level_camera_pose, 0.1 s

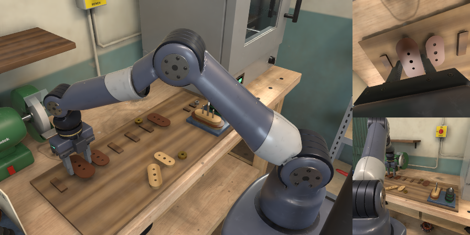R -288 612 624, 0 100 0, 64 0 77, 51. Base. Camera 1536, 0 58 82, 100 0 0
R428653406500600500564500577051 B500500500

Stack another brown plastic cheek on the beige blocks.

R434649410500600500564500576042
